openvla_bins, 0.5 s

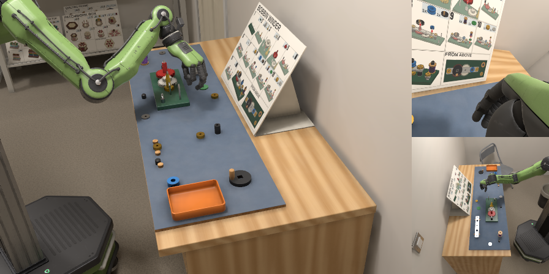R -36 -171 1475, 7 83 55, 76 32 -57, 25, tips 15 27 125, 23 67 125, 6 67 126, -10 40 66. Base. Camera 780, -6 -83 -55

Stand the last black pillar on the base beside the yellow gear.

148 154 96 126 170 155 67 128 128 128 128 128 128 128 128 128 128 128 128 128 128 128
